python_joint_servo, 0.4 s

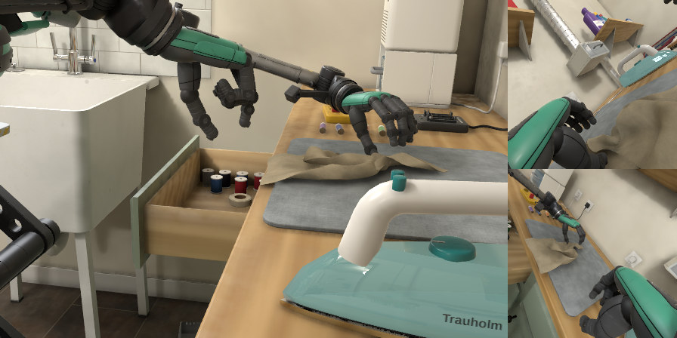R joints 93 56 -86 128 -129 53 -131, 479 -45 310, 21 14 -97, 79 56 25, 18, tips 15 24 124, 15 69 125, 6 43 74, -10 40 66, -21 39 60. L joints 76 36 -81 32 -9 58 77, 703 243 216, 39 -55 -74, -42 61 -67, 47, tips 15 -15 125, 21 -77 125, 4 -77 126, -13 -78 122, -27 -81 109. Torso joints 245. Camera 607 -720 471, -13 94 -31, 99 15 3
right.servo_j([1.615, 0.969, -1.497, 2.232, -2.244, 0.929, -2.285])
right.gripper.move(0.018)
right.move_thumb(0.015, 0.024, 0.124)
right.move_index(0.015, 0.069, 0.125)
right.move_middle(0.006, 0.043, 0.074)
right.move_ring(-0.010, 0.040, 0.066)
right.move_little(-0.021, 0.039, 0.060)
left.servo_j([1.322, 0.623, -1.411, 0.553, -0.148, 1.006, 1.339])
left.gripper.move(0.047)
left.move_thumb(0.015, -0.015, 0.125)
left.move_index(0.021, -0.077, 0.125)
left.move_middle(0.004, -0.077, 0.126)
left.move_ring(-0.013, -0.078, 0.122)
left.move_little(-0.027, -0.081, 0.109)
torso.move(0.245)

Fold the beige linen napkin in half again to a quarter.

right.gripper.move(0.017)
right.move_index(0.015, 0.070, 0.125)
left.servo_j([1.322, 0.619, -1.410, 0.591, -0.152, 0.965, 1.346])
left.move_thumb(0.015, -0.016, 0.124)
left.move_ring(-0.012, -0.079, 0.121)
left.move_little(-0.028, -0.080, 0.110)
